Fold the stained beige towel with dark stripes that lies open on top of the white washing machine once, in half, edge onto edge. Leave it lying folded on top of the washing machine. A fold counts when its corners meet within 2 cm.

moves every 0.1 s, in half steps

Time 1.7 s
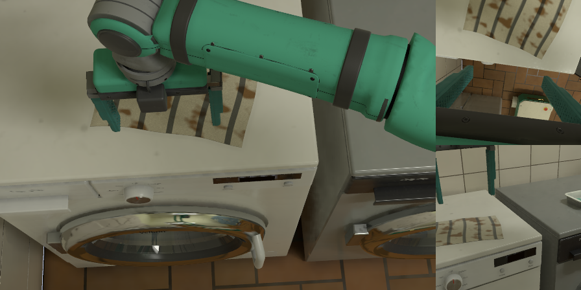C569 R472706341500600500600500504128e560634299

R500500500500500500493
R501506506502502499500
R501514517504502500482
R503530532506504499500
R505546546511508500479
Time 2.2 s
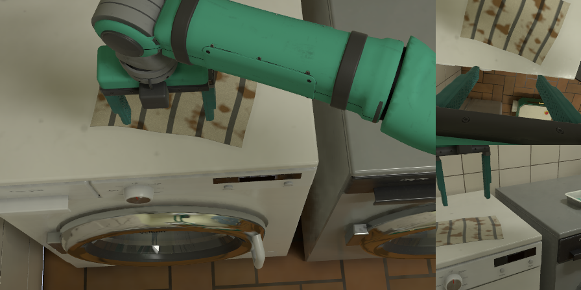C569 R473711346501600504600499501093e559635299

R503564558514512498500
R505576567517514499500e480534500
R504586570520514500500e480538500
R506590565522514499500e482544499
R504588550519514498500e481546497
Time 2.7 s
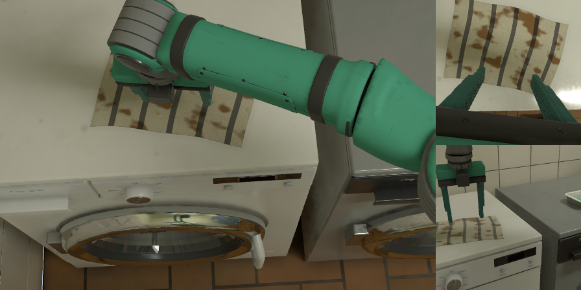C569 R474730361503598517599499490085e554646299

R504580540517512499500e486542497
R502564525513508501500e490534498
R502546514511506500500
R502526506506504499500
hold
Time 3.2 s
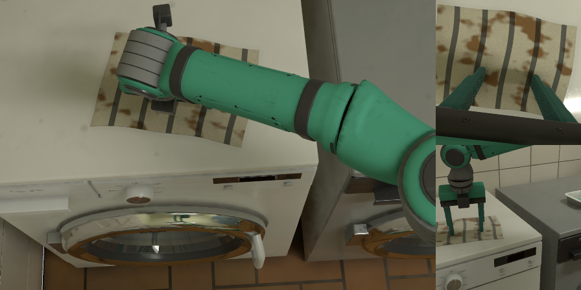C569 R474745368505596527598500482085e551654299

R501504502
hold
hold
hold
R502506499
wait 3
R501506502
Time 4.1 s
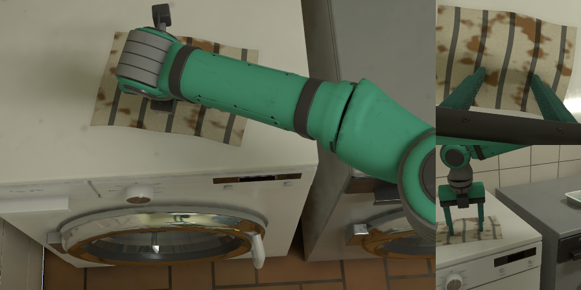C569 R474745368505596527598500482085e551654299

R502506499
hold
R505506496
R508506494500496500500
R520508491500494500500
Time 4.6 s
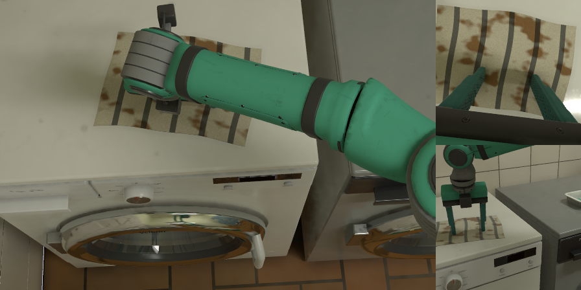C569 R476745368505596528599500483085e553654299

R532508488500494500500
R542508486498492501500
R557508486498490501500
R564510486498488501500
R564510486498488501500
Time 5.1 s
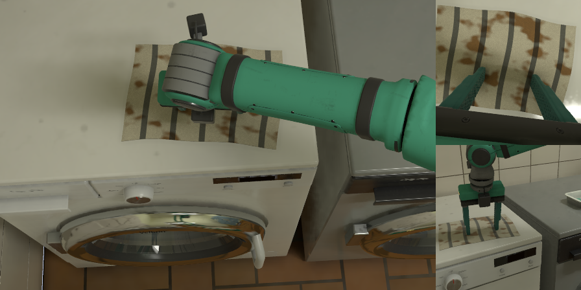C569 R488745364502596528600500493085e568652301

R561510485498488501500
R562512482500488500500
R556512483498490501500
R548514486497492499500
R538514488497492499500
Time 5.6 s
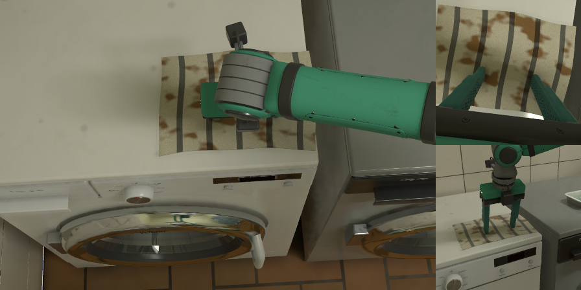C569 R502745360500596529600500502085e585651300

R528512490
R520512491498498501500
hold
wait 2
R502512499
R500500500500500500500
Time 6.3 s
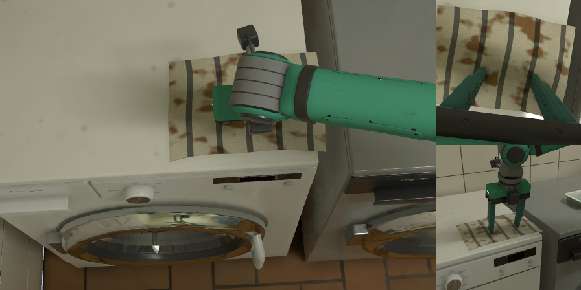C569 R505745359499596528600500504085e590651300

R502496499499500503500
R504490500498500510500
R517478504497500519500
R534464507498498525480
R550462511496498532500e608508469
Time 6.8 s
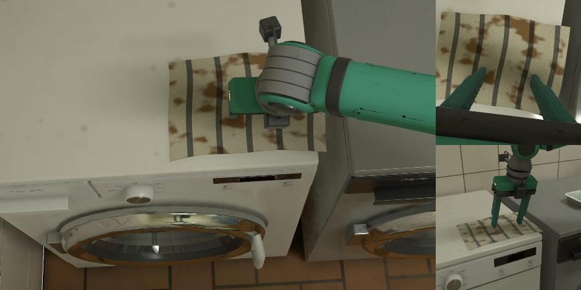C569 R507742359490596527600509504084e601651297

R561468511496500537478e617520458
R567476515496500537500
R570484516496498537500
R569498514496498537500
R566508513497500534500e577568441
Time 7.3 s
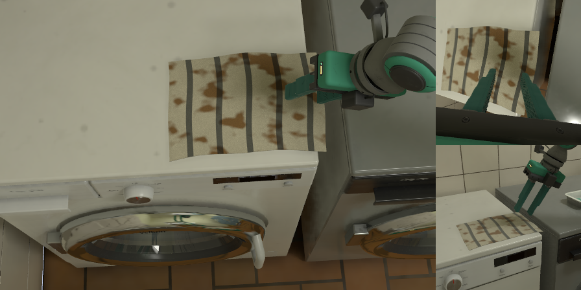C569 R524735363460589523591540504047e630663284

R550516509498500527500e552560454
R529520507498500520500e530550468
R512518502498500512500
hold
hold
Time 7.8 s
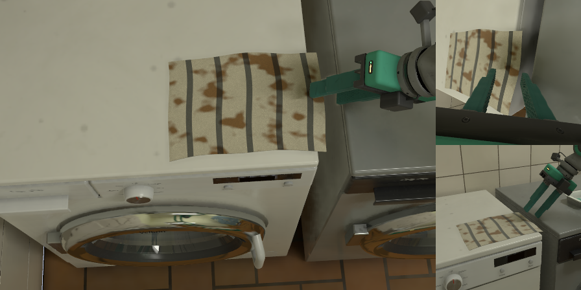C569 R533739365444580522582557503047e637673277

R498502501500500500500
R494512501
R487524501
R483532501
R483532501
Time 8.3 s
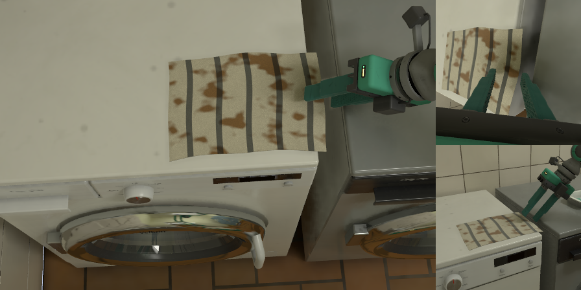C569 R531743365443580522582557503047e635676277

R482526499
R480516500
R483502501
R487492499
R491486499
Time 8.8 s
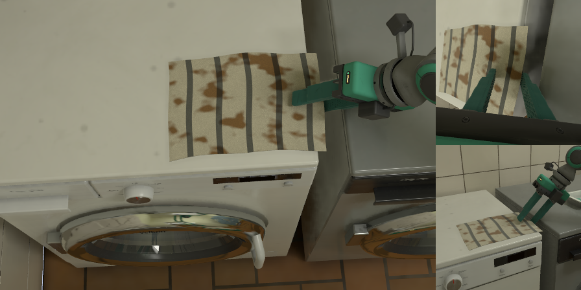C569 R527747365444580522582557503047e632678279

R496482502500500500489e502484504
R503484501
R506488499500500500485
R509492501
R509494501500500500490
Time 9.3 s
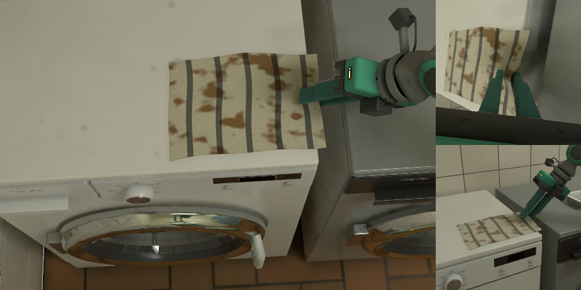C569 R527743365444580522582557503020e633675279

R511498500500500500480
R509500501
R504500500
R500498500
R497494499499500494500
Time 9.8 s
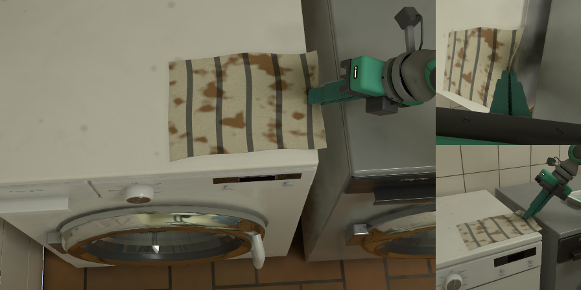C569 R529743365444580522582557503002e634675278

R496490500500500485500
R491484499500500476500
R488480498502500469500e459424542
R484480498502500464500e445418545
R480482500500500465500e437428545
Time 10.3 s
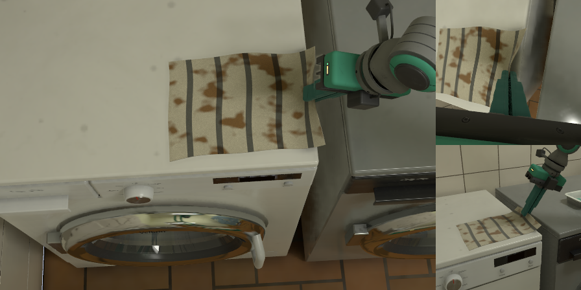C569 R526738365463590523593537504002e626660287

R480488500499500472500e441448534
R485492500500500480500
R494496501502500488500
R498498501
hold
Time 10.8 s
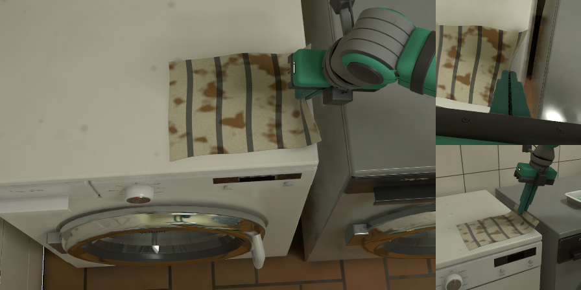C569 R524736365478595524597522504002e617652292

R497498499
R497498499
R497500499
hold
hold
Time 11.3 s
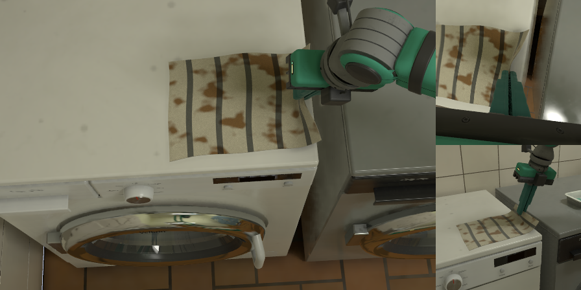C569 R523736365477595523597522504002e616652292

R500498500500500496500
R496498500501500491500
R489498500500500485500
R485498500499500478500
R476498500501500471500
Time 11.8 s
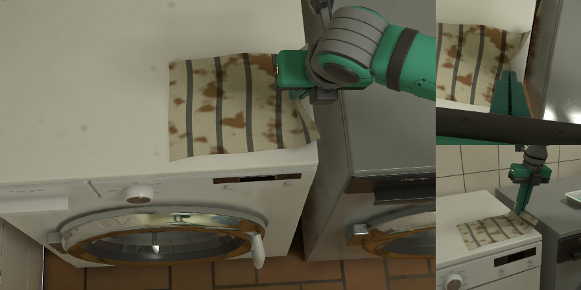C569 R521736365487596523599512504002e609649295

R471496499503500466500e403462527
R469496498502502464500e391466525
R467496499501502462500e386476519
R464498498500500465500e382488514
R461496500502500464500
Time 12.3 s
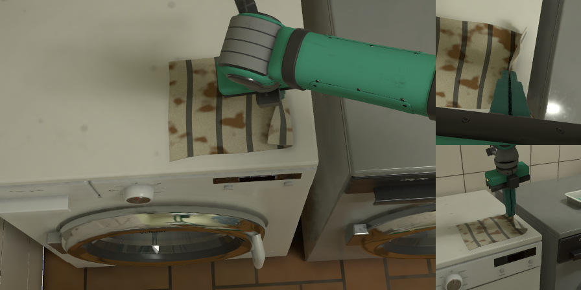C569 R512735364518595524598481504002e581642301

R454498498502500464500
R444500496501500467500
R430502495503498471500
R425504498502500475500e357528472
R425506498502500484500e375528467
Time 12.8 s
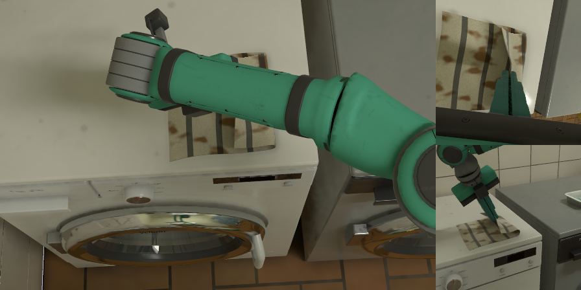C569 R496735363544586525589454504002e544647297

R430508500
R439512500
R443518499
R449520498
R460520498
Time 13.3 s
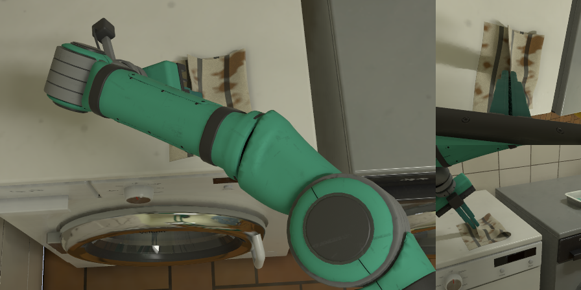C569 R480739363546585525588452504002e522656288

R469518498
R476516500
R485510500
hold
hold
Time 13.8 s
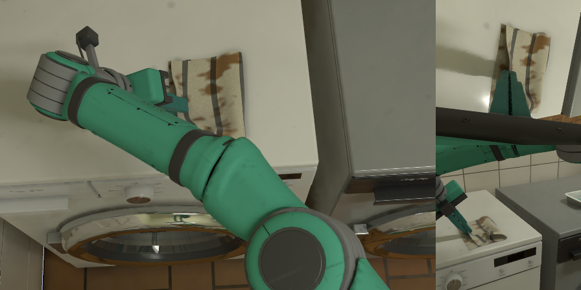C569 R474743363546585526588452504002e514661283

hold
hold
R498490501
R495482504
R492478506
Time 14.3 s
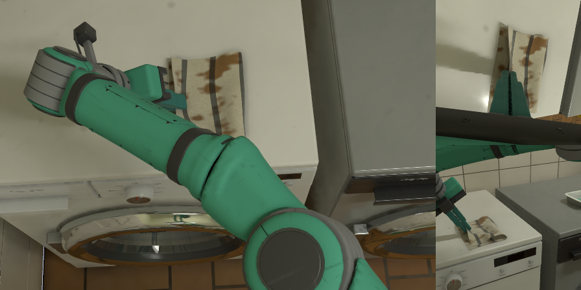C569 R474740363545585526588452504002e513660282

R490482507
R489488505501500497500
R493498503e442526451
R497508497e486510487
R504518494e534490529
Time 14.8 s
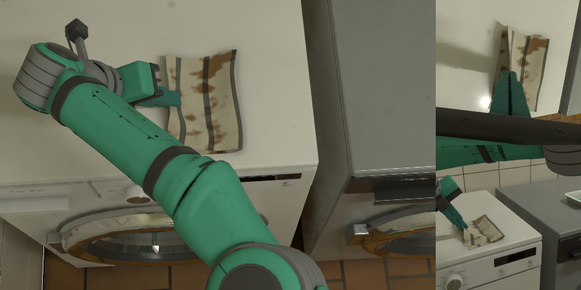C569 R472739364547585526587451503002e504663275

R510520493e547488538
R508518492
R505510496
hold
hold
hold
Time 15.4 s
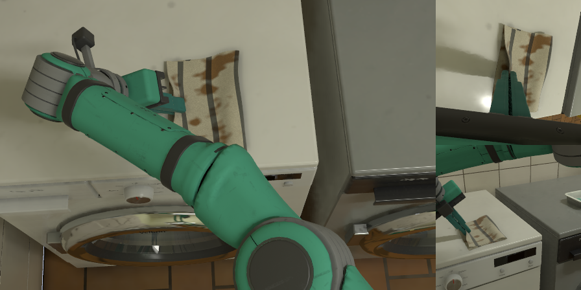C569 R473742362546585526587451503002e511662280

R500498500
R500498500500500500516
R502494499
R504492500
R504486500
R500484500
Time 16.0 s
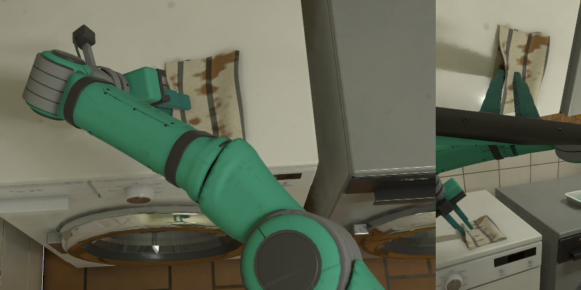C569 R474741363546585526587451503018e513660282

R497474499
R495466498499500503500
R496456500496500511500
R499448498493502518500
R507436495490504528500
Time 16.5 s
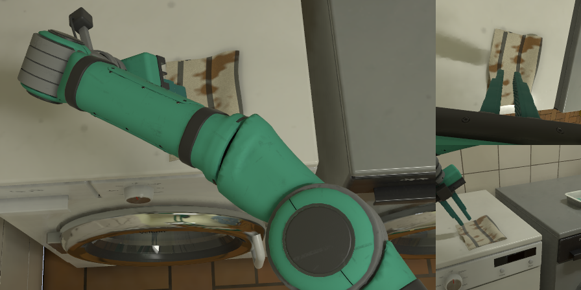C569 R473731362540588524590458504018e521652287

R512424493488504533540
R523420492487502536540e624436545
R528424490487502536540e624444534
R535432489486504534540e620460525
R533442490487502530540
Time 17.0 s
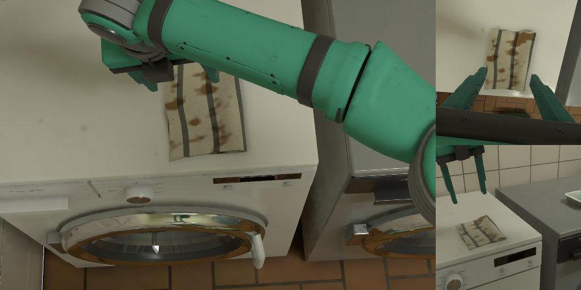C569 R479711360512598514599487505097e553637298

R529458492490502522531
R519474494494502516500
R509488496
R504496498497500503500
hold
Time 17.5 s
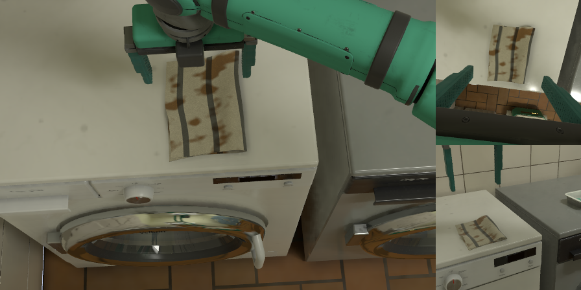C569 R483704359500600510600500504128e565635300

hold
R500502500
hold
hold
hold
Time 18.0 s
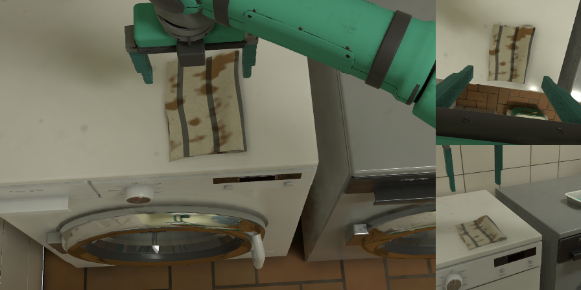C569 R484705359499600509600500504128e565635300

hold
hold
hold
hold
hold
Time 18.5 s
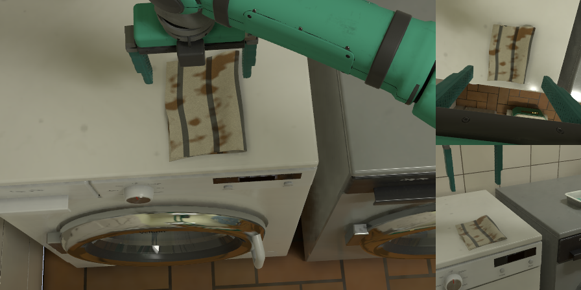C569 R484705359499600509600500504128e565635300

done
